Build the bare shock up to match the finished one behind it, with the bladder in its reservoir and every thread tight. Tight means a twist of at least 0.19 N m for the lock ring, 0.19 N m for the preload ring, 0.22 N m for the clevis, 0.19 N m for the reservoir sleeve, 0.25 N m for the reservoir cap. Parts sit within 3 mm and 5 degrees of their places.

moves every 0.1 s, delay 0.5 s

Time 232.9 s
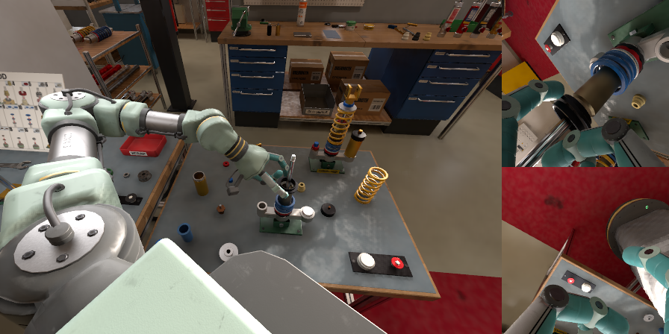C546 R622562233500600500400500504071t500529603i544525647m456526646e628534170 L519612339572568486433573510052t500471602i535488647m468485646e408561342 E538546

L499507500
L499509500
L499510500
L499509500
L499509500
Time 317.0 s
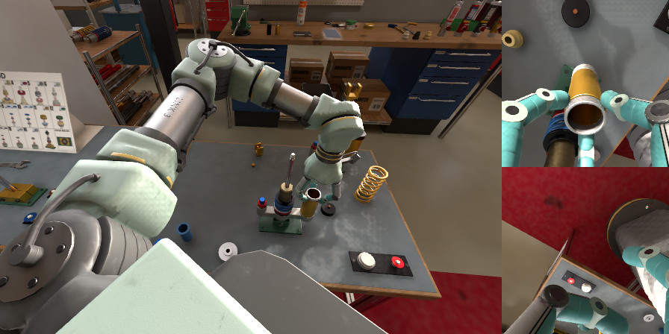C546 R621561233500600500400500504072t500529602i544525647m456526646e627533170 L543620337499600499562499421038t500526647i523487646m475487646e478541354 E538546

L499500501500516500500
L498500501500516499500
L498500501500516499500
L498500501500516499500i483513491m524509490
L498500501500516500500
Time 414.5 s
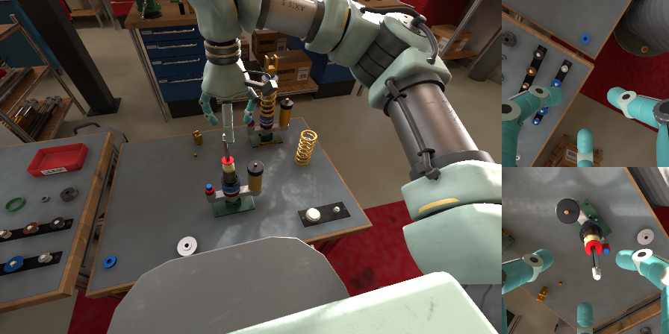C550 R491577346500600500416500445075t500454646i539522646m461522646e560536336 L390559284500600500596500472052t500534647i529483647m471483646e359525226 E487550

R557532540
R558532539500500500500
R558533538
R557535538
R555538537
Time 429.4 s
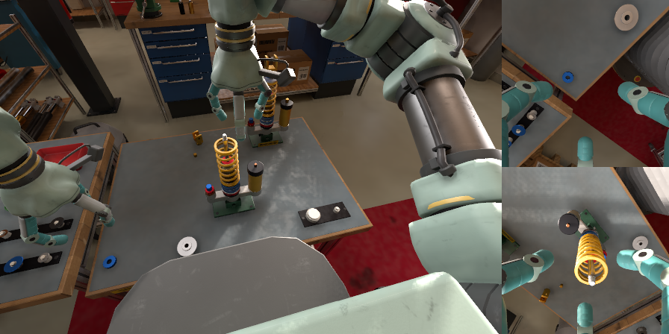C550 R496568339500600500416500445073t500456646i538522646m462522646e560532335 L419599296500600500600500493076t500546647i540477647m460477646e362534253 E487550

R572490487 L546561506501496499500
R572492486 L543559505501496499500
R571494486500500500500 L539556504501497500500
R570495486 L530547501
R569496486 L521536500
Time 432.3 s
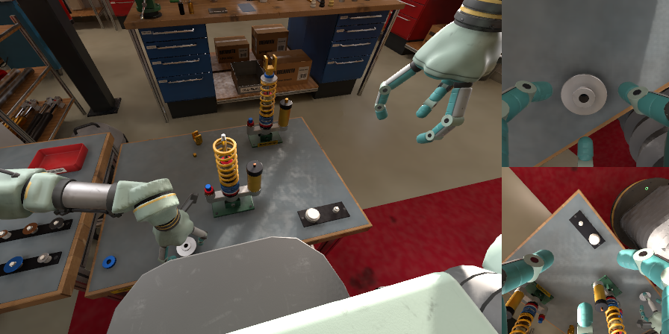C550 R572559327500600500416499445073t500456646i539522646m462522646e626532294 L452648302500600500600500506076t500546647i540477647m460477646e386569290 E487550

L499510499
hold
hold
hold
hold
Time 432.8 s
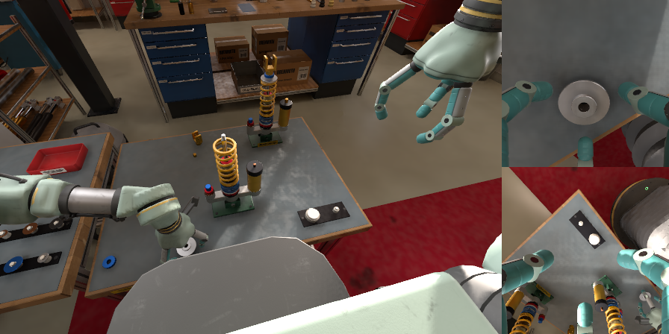C550 R572559327500600500416499445073t500456646i539522646m462522646e626532294 L452654302500600500600500506076t500546647i540477647m460477646e386573289 E487550

Lt500491500i493504500m507504500
Lt500488500i489506500m510506500
Lt500488500i489506500m510506500
Lt500497499i496502499m503502499
Lt500495498i493504498m506504498
Lm506503498
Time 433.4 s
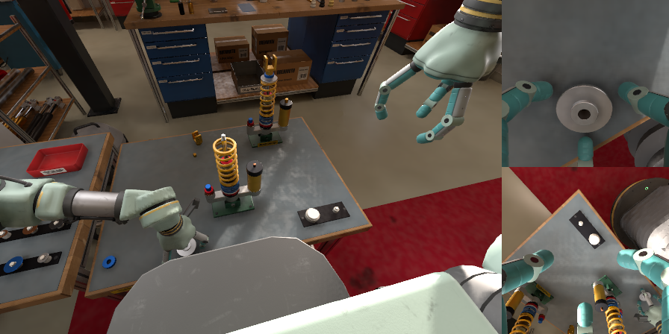C550 R572559327500600500416499445073t500456646i539522646m462522646e626532294 L451655302500600500600500506076t500546647i540478647m460477646e386574289 E487550

L500496499t500494499m507503499
L499488499
L500473500
L502455501m506504499
L504441504
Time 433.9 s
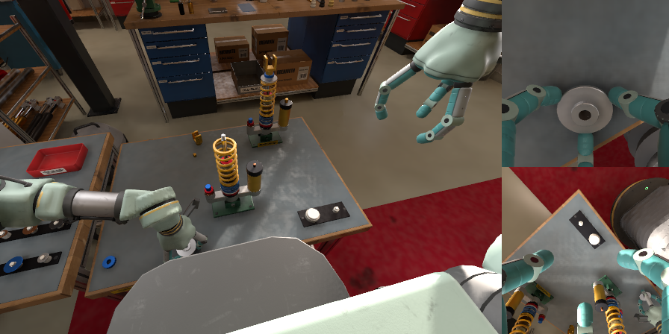C550 R572559327500600500416499445073t500456646i539522646m462522646e626532294 L451655302500600500600500506054t500534646i530483646m469483646e386574289 E487550

L507431508
L509428512
L513427515
L516428517
L520429518
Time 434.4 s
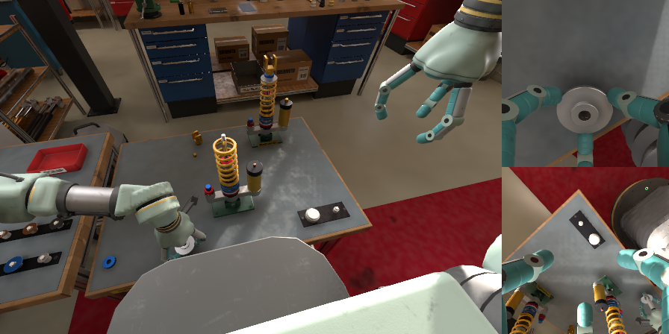C550 R572559327500600500416499445073t500456646i539522646m462522646e626532294 L452649302501600500600499506054t500534646i530483646m469482646e385570289 E487550

L522430519500501500500
L523432522
L522434524
L521436527
L523438528
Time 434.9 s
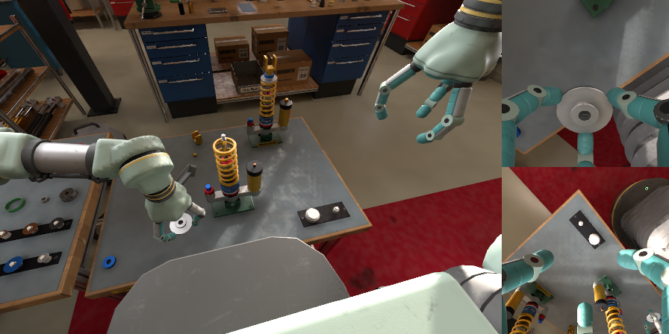C550 R572559327500600500416499445073t500456646i539522646m462522646e626532294 L455622307500600500600500506053t500534646i530483646m469483646e387551293 E487550

L526440529
L531445533
L534450539
L535462543
L533477544
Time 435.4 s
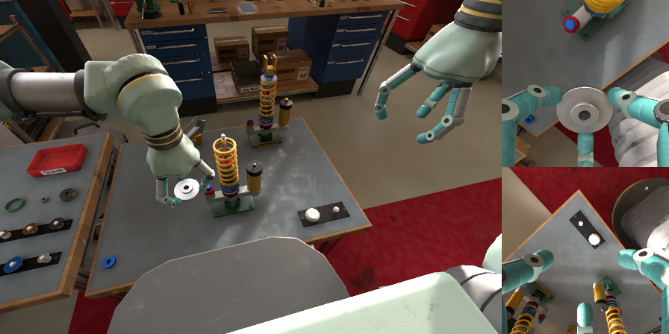C550 R572559327500600500416499445073t500456646i539522646m462522646e626532294 L464595316500600500600500505053t500534646i530483646m469483646e396533296 E487550

L527493538
L519505528
L510510517
R498500498
hold
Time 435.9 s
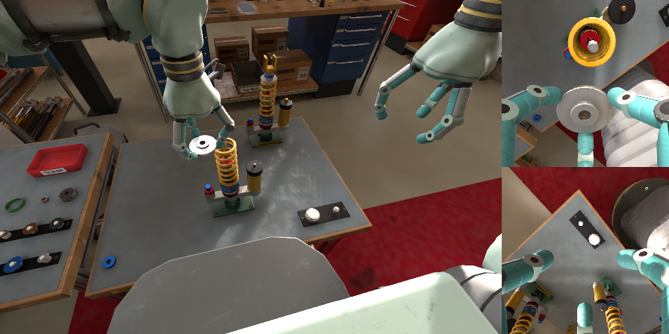C550 R572559327500600500416499445073t500456646i539522646m462522646e625532294 L477573332500600500600500505053t500534646i530483646m469483646e416517301 E487550

hold
hold
hold
L500502498m507503498
L499503497
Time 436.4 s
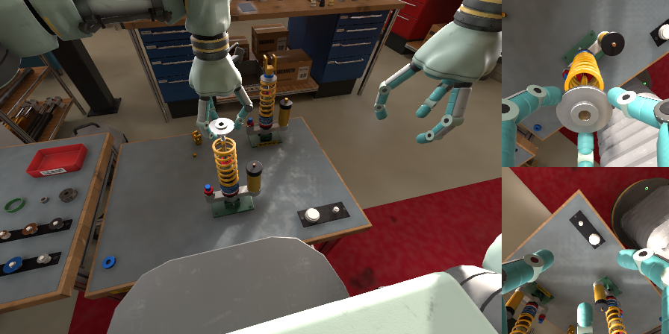C550 R572559326500600500416499445073t500456646i539522646m462522646e625532294 L483574341500600500600500505053t500534646i530483646m469483646e423519303 E487550

L499505497
L499506496
L499507497
L499507497
L499507498
L499506498
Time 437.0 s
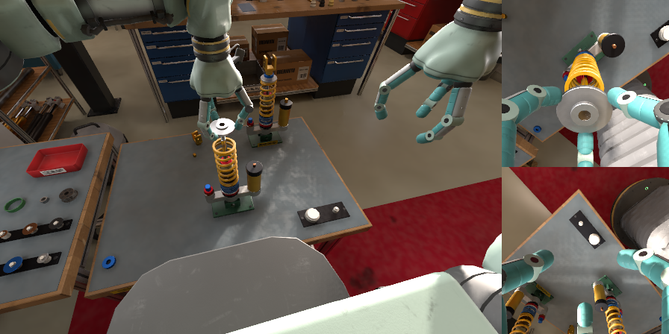C550 R572559326500600500416499445073t500456646i539522646m462522646e625532294 L483575341500600500600500505053t500534646i531483646m470482646e423519304 E487550

L499507498
L499507498
L499508499
L499508499
L499508499
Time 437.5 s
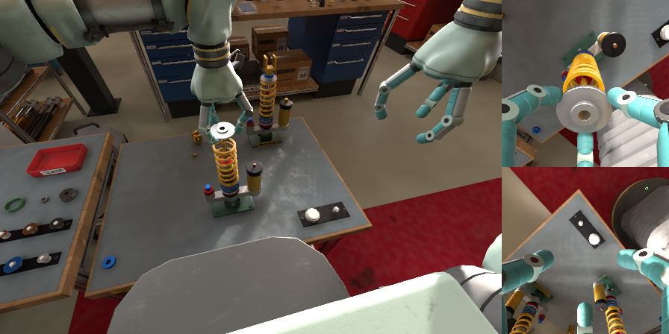C550 R572559326500600500416499445073t500456646i539522646m462522646e625532294 L483577341500600500600500505053t500534646i531483646m470482646e422521304 E487550

hold
L499504499
L498502499
hold
hold
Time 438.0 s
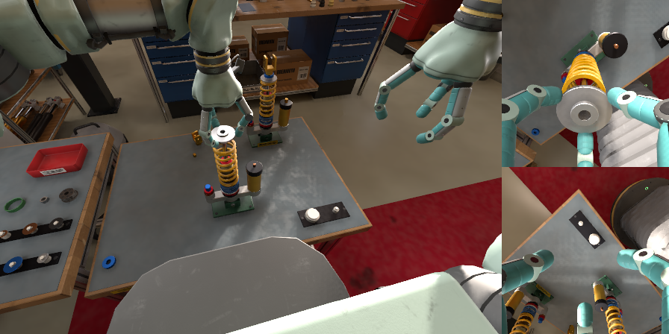C550 R572559326500600500416499445073t500456646i539522646m462522646e625532294 L483580341500600500600500505053t500534646i531483646m470482646e422522305 E487550

L499501498
L500501497
hold
L501502498
L500502499
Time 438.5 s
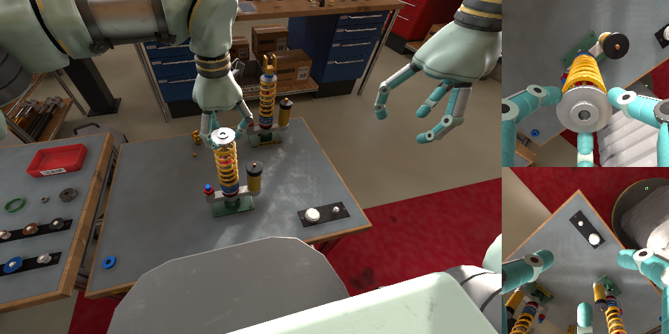C550 R572559326500600500416499445073t500456646i539522646m462522646e625532294 L483581341500600500600500505053t500534646i531483646m470482646e422523305 E487550

L500502500
hold
L498501499
hold
L498502498
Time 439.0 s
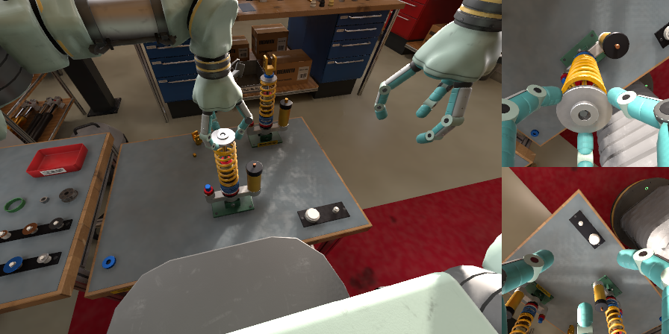C550 R572559326500600500416499445073t500456646i539522646m462522646e625532294 L483581341500600500600500505053t500534646i531483646m470482646e422523305 E487550

L499503498
L500505498
L500506499
L500508499
L499509498
L499510498
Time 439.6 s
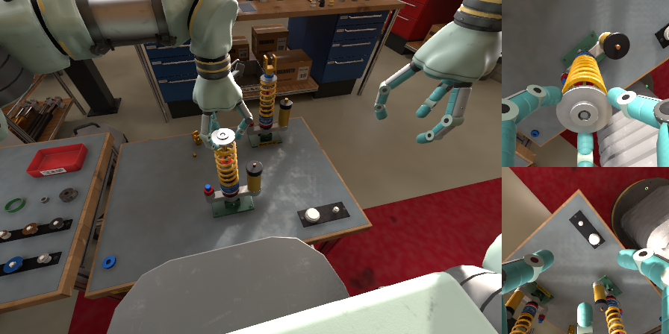C550 R572559327500600500416499445073t500456646i539522646m462522646e625532294 L483581341500600500600500505053t500534646i531483646m470482646e422523305 E487550

L499509498
L500509498
L500508498
L500507498
L499506498
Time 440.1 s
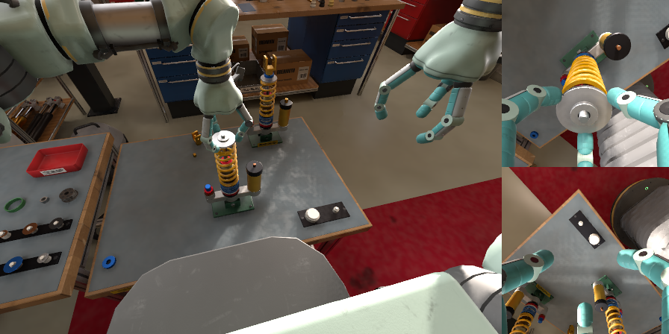C550 R572559327500600500416499445073t500456646i539522646m462522646e625532294 L483584341500600500600500505053t500533646i531483646m470482646e422525306 E487550

hold
hold
hold
Lt500497500i495503499m505503499
Lt500499500i498501500m502501500
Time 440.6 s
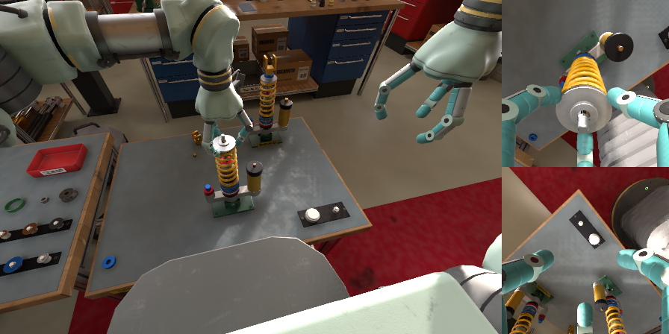C550 R572559326500600500416499445073t500456646i539522646m462522646e625532294 L483587341500600500600500505053t500533646i531483646m470482646e421527306 E487550

Lt500501500i501500500m499500500
Lt500502500i502499500m498499500
Lt500503500i503498500m497498500
Lt500504500i503498500m496498500
Lt500508500i506496500m494497500
Li504497500
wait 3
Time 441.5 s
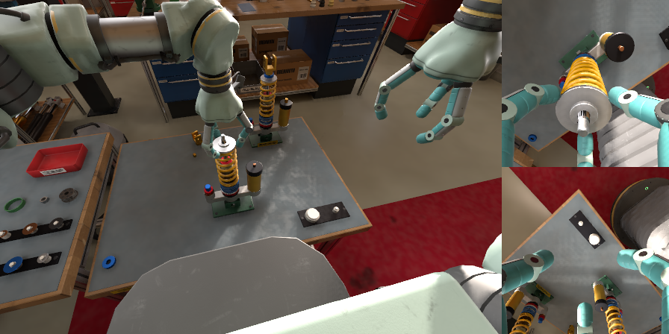C550 R572559327500600500416499445073t500456646i539522646m462522646e625532294 L483588341500600500600500505059t500536647i534481647m468481646e421527306 E487550

hold
L500499499
L500491499
L501480499
L500469499
L498464499
L491471493
L483483485
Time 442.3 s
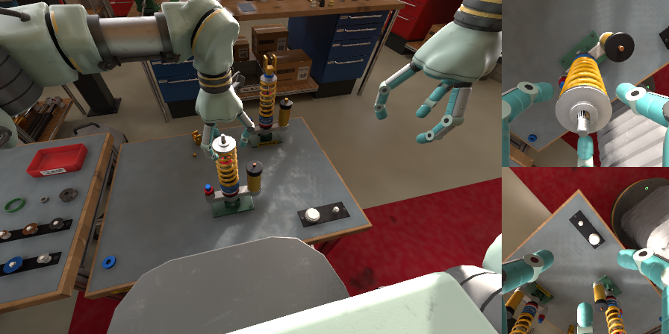C550 R572559326500600500416499445073t500456646i539522646m462522646e625532294 L483588341500600500600500505071t500543647i538478647m462478646e421527306 E487550

L469499473
L458512463
L450524457e443516482
L447531455e441522479
L447534455e442524476
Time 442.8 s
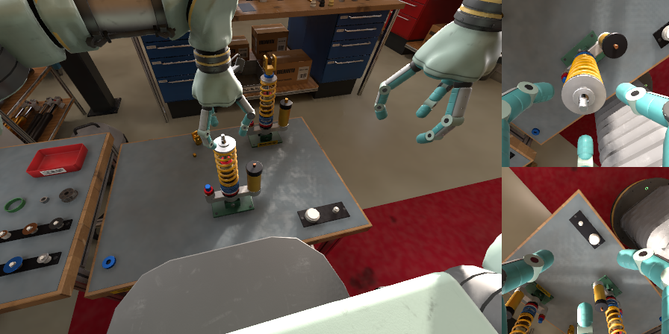C550 R572559326499600500416499445073t500456646i539522646m462522646e625532294 L483577340500600500600500505071t500543647i538478647m462478646e420519303 E487550

L446535456e444524472
L446537458
L445540460
L445542462
L445543464
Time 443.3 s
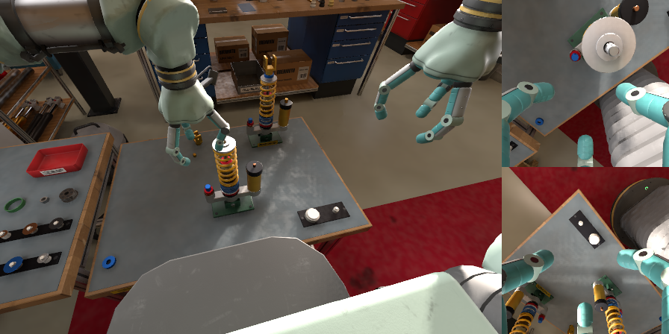C550 R572559327500600500416499445073t500456646i539522646m462522646e625532294 L469581328501600501600499505071t500543647i538478647m462478646e404523298 E487550

L444545466
L443548468
L443549470
L445549472
L447550474500500501500
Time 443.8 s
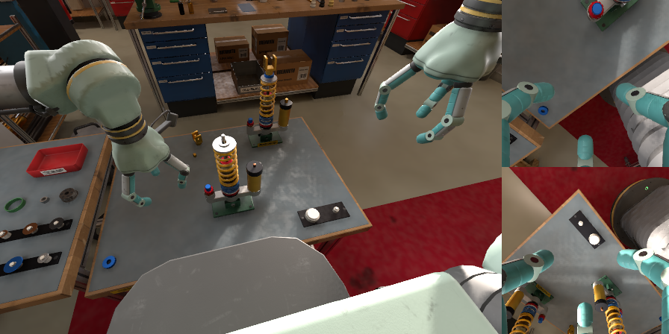C550 R572559327499600500416499445073t500456646i539522646m462522646e626532294 L446597312501600501600499505071t500543647i538478647m462478646e379535282 E487550

L449552477
L450555480
L452558483
L454559484
L457559486
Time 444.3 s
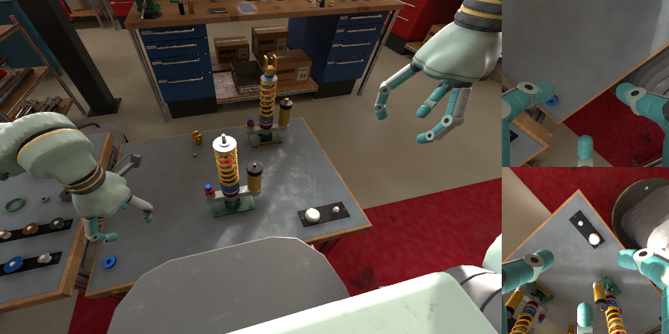C550 R572559327499600500416499445073t500456646i539522646m462522646e626532294 L426613302501600500600499505071t500543647i538478647m462478646e366544267 E487550

L466551489
L477541491
L488525495
L495513497
hold
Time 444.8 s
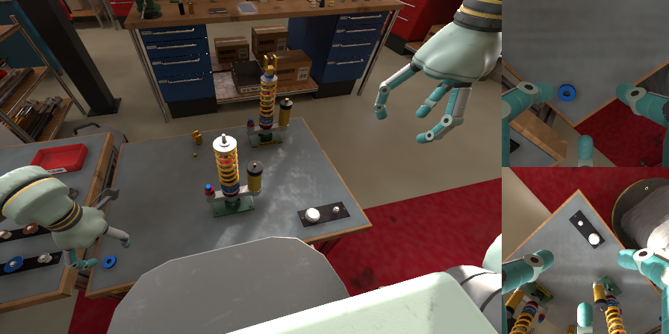C550 R572559327500600500416499445073t500456646i539522646m462522646e626532294 L406636294500600500600500505071t500543647i538478647m462478646e357557247 E487550

hold
hold
hold
hold
L501501499
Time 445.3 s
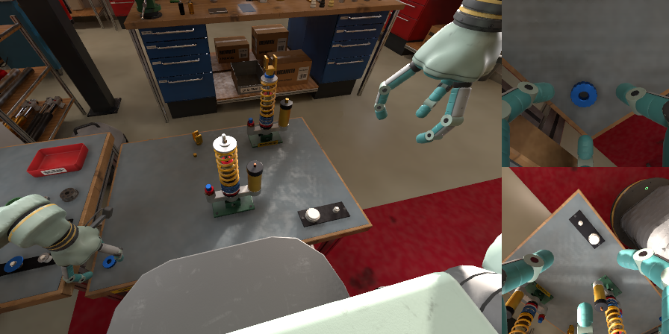C550 R572559327500600500416499445073t500456646i539522646m462522646e626532294 L398649292500600500600500505071t500543647i538478647m462478646e357561243 E487550

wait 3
L501508500t500496500i496502500m503502500
L500514500t500495500m504502500
L500520500t500495500i496502500m504502500
L500520500t500495500i496502500m504502500
L500516500t500495500i496503500m504502500
L500509500500500500500i496503500m504502500
Lt500497499i497502499
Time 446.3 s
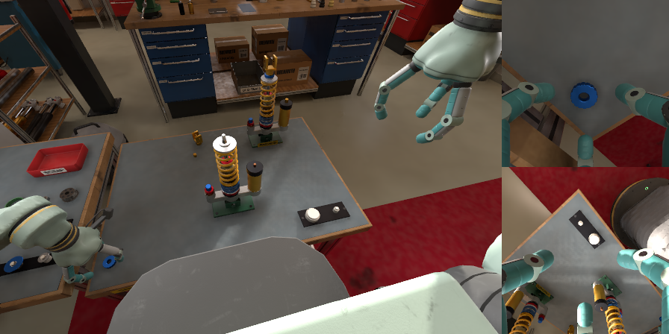C550 R572559327500600500416500445073t500456646i539522646m462522646e626532294 L398651292500600500600500505066t500541647i536479647m464479646e357562244 E487550

Lt500493498i491505498m508505498
Lt500498500i498501500m502501500
Lt500502501i501499501m500500501
Lt500499501i499500501m501501501
L500501499t500489500i490505500m509506500
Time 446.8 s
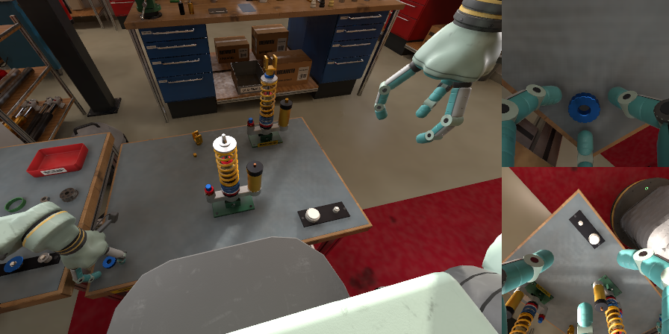C550 R572559327500600500416499445073t500456646i539522646m462522646e626532294 L398656292500600500600500505054t500534647i531483646m470482646e357564245 E487550

Lt500488500i490506500m510506500
Lt500488500i490506500m510506500
Lt500499499i499501499m502501499
Lt500497498i495503497m505503497
Lt500494496i490506495m509505495
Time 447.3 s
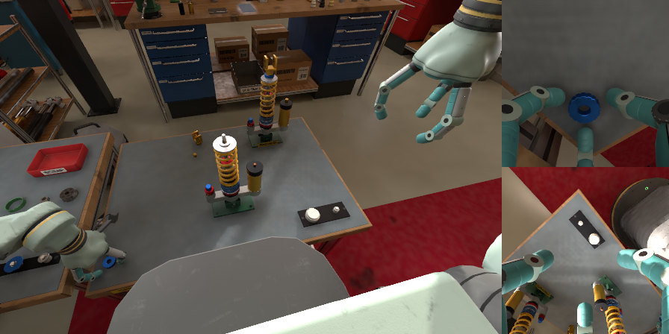C550 R572559327500600500416499445073t500456646i539522646m462522646e626532294 L398656292500600500600500505047t500531647i527484647m473484647e357564245 E487550

Lt500493497m510505496
L500499499m509505496
L500492499
L502482500
L509465504e499480504
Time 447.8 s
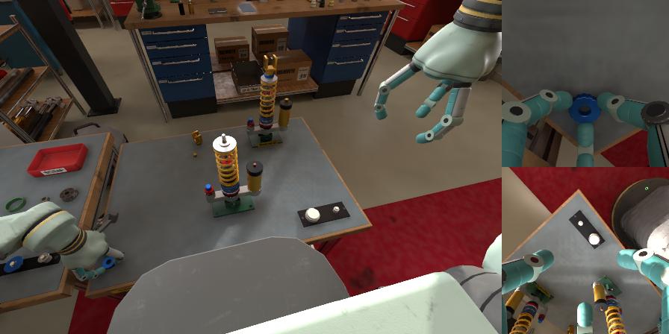C550 R572559327500600500416499445073t500456646i539522646m462522646e626532294 L398656292500600500600500505030t500522646i520489646m480489646e357564245 E487550

L518451509e501475511
L527441513
L533438515
L537438517
L539440519
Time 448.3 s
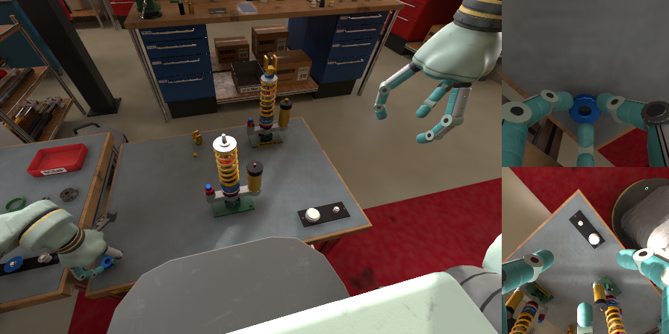C550 R572559327500600500416500445073t500456646i539522646m462522646e626532294 L399651292500600500600500505029t500522646i520489646m480489646e357562245 E487550

L540442520
L542444521
L544444522
L546444523
L548447525
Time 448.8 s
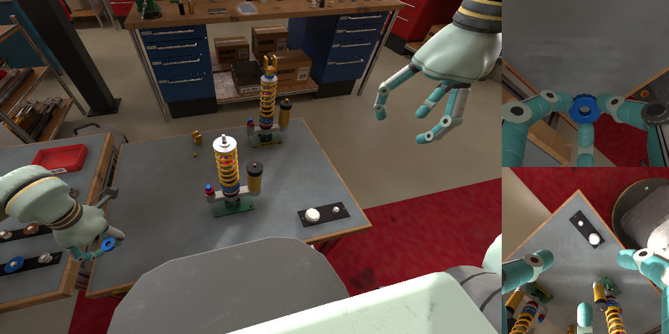C550 R572560327500600500416500445073t500456646i539522646m462522646e626532294 L411628298500600500600500505029t500522646i520489646m480489646e359552254 E487550

L549451526
L550455529
L552458531
L553461532
L555464532
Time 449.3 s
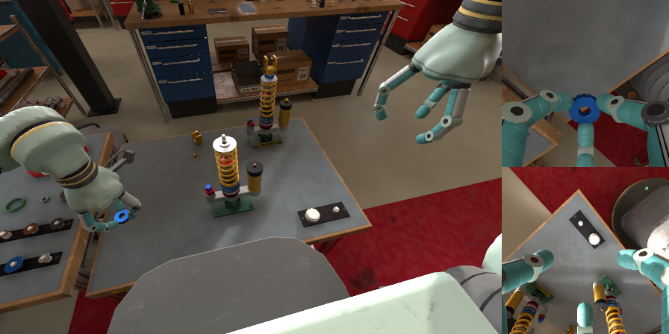C550 R572560327500600500416500445073t500456646i539522646m462522646e626532294 L427607307500600500600500505029t500522646i520489646m480489646e368540270 E487550

L556467532
L557468532
L558470533
L559471533
L559475533
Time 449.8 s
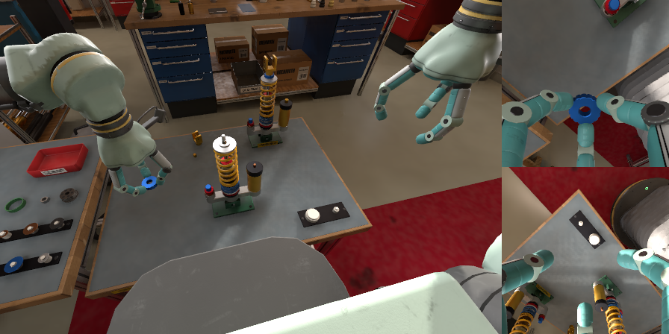C550 R572560327500600500416500445073t500456646i539522646m462522646e626532294 L445591318500600500600501505029t500522646i520489646m480489646e381532284 E487550

L556480532
L545488527
L532496520
L518500511
hold
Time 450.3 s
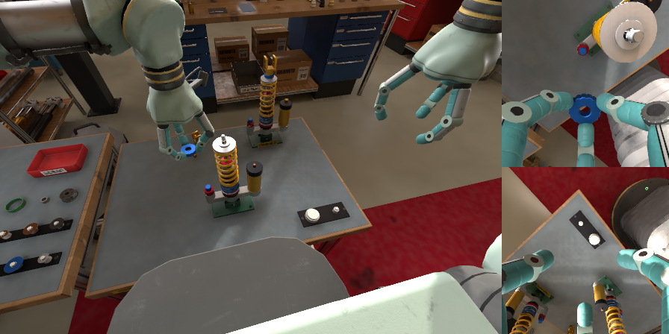C550 R572560327500600500416499445073t500456646i539522646m462522646e626532294 L467579331500600499600500506029t500522646i520489646m480489646e403523297 E487550

hold
hold
hold
hold
Li490505496m509503497
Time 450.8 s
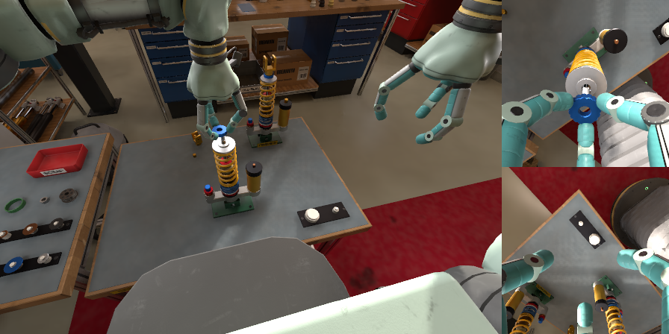C550 R572560326500600500416499445073t500456646i539522646m462522646e625532294 L483575340500600499600500505029t500522646i520489646m480489646e422519303 E487550

hold
L498501498
hold
L498501498
hold
hold
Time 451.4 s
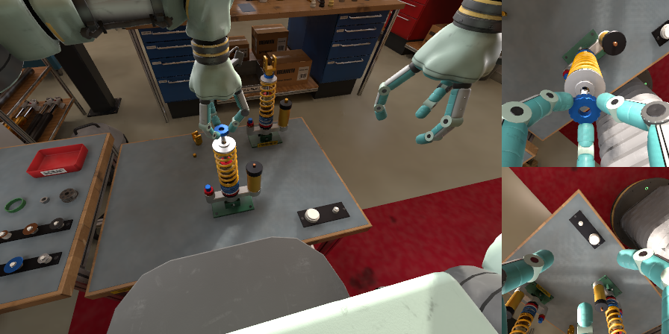C550 R572560327500600500416499445073t500456646i539522646m462522646e625532294 L483575341500600500600500505029t500522646i520489646m480489646e423519304 E487550

L499502499
L500503499
L501505500
L501506499
L501507499
L500507499
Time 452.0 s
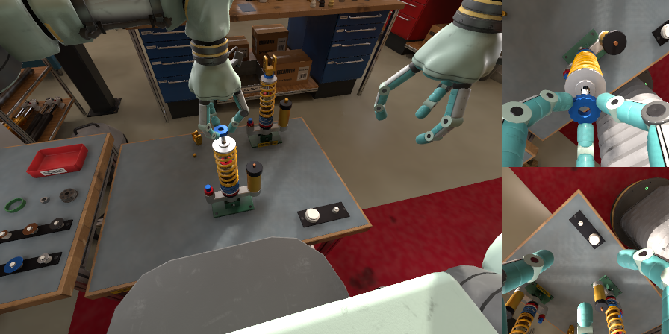C550 R572560327500600500416499445073t500456646i539522646m462522646e625532294 L483575340500600500600500505029t500522646i520488646m480489646e422519304 E487550

L500506499
hold
L499503499
L499503499
L499504498
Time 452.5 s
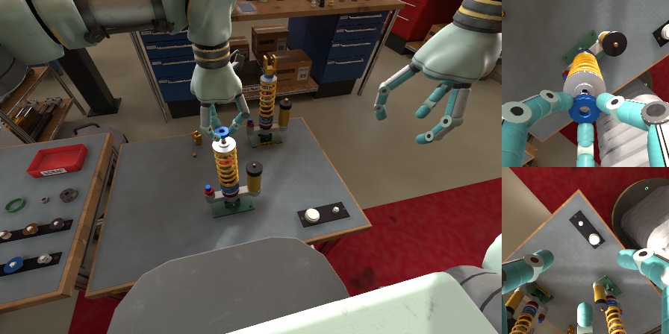C550 R572560327500600500416499445073t500456646i539522646m462522646e625532294 L483577341500600500600500505029t500522646i520488646m480489646e423521304 E487550

L499505498
L499506498
L499508499
L499508499
L500507499
